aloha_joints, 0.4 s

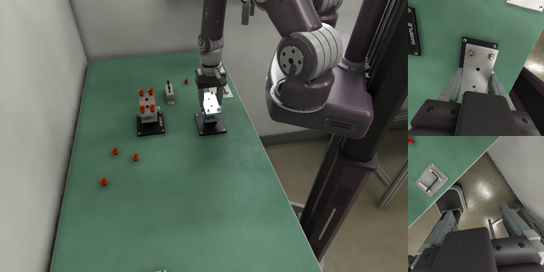R joints 43 21 17 109 0 32 -43, 322 -434 1066, 0 0 -100, 0 -100 0, 94. L joints -34 46 13 114 0 7 -26, 342 0 927, 0 0 -100, -86 -51 0, 54. Torso joints 828. Base. Camera 74 808 1554, 25 -69 -68, -94 -34 -1
[-0.589, 0.796, 0.231, 1.983, 0.008, 0.129, -0.452, 0.57, 0.750, 0.373, 0.302, 1.908, 0.000, 0.560, -0.750, 1.00, 0.828, 0.000, 0.000, 0.000]

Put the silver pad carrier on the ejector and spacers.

[-0.592, 0.808, 0.235, 1.976, 0.009, 0.122, -0.451, 0.46, 0.750, 0.373, 0.302, 1.908, 0.000, 0.559, -0.750, 1.00, 0.828, 0.000, 0.000, 0.000]
